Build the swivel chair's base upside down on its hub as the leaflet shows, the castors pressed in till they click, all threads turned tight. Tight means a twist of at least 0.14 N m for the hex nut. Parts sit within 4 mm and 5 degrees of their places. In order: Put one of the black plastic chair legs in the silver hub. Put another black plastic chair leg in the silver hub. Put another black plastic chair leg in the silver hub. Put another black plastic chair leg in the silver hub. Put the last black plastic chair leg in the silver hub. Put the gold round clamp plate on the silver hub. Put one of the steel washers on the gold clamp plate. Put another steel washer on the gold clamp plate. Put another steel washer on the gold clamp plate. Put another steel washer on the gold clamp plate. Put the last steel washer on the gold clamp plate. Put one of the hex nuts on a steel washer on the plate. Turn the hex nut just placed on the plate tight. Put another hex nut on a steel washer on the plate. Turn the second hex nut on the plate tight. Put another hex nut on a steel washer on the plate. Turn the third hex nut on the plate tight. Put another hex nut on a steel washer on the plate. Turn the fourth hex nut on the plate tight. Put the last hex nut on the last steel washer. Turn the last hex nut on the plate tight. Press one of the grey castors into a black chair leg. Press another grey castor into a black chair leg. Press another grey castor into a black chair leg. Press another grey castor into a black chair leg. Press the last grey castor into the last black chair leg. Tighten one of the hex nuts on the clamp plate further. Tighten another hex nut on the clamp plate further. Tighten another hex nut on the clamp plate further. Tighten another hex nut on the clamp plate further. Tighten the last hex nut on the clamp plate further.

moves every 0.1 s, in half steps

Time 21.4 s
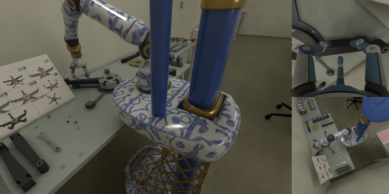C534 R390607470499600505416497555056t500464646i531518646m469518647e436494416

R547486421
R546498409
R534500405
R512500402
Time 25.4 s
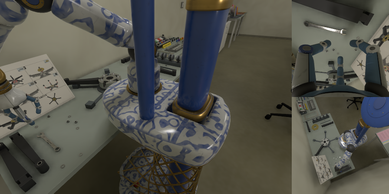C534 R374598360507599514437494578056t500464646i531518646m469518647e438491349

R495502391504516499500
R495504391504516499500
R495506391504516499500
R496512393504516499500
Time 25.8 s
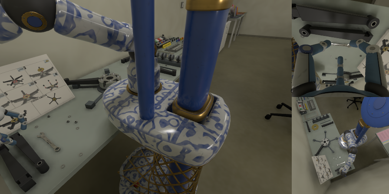C534 R373599340510598517446491583056t500464646i531518646m469518647e440500340

R495520399504516499500
R495536420503514498500
R498548448502510499500
R498546477
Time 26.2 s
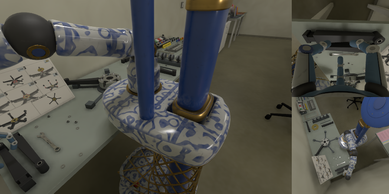C534 R373607322513597519455489588056t500464646i531518646m469518647e437514334

R500534493
R498520501
hold
hold
hold
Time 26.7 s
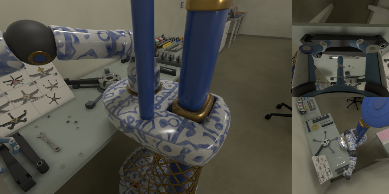C534 R373611322513597518455489588056t500464646i531518646m469518647e436517334

hold
R498508501
R498518501
R498526501
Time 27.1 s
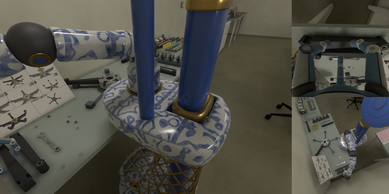C534 R372613322513597518455489588056t500464646i531518646m469518647e436519334

R498526501
R498524501500500500500
R498524501
R500524500
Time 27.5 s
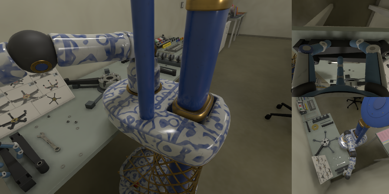C534 R372619322513597519455489588056t500464646i531518646m469518647e434522334

R500522500
R501514502
hold
R500500500
Rt500502500i498499500m503499500
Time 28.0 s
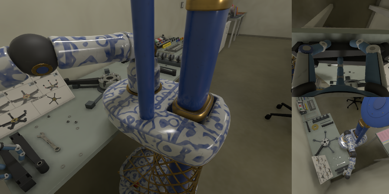C534 R372622322513597518455489588056t500464646i531518646m469518647e434524334

Rt500508500i493496500m507496500
Rt500511500i490494500m510494500
Rt500511500i490494500m510494500
Rt500501500i499500500m502498499
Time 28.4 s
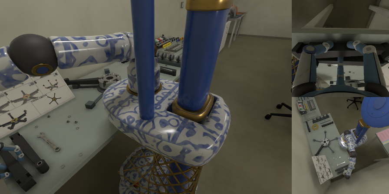C534 R372622322513597518455489588043t500471647i524514647m473516648e434524334

Rt500503498i497499498m507495497
Rt500506496i493497496m512492494
Rt500509496i491495495m513491494
Rt500508497i492496496
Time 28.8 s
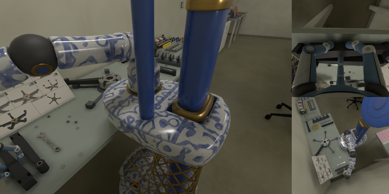C534 R372622322513597518455489588038t500473645i522510645m474516647e434524334

hold
Ri493499498
hold
hold
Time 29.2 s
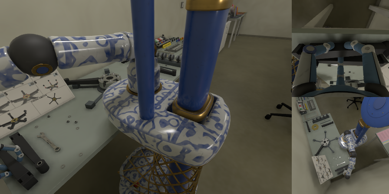C534 R372622322513597518455489588036t500474645i521508644m475516647e434524334

R500482500
R500462500e507482495
R500442500
R501432502
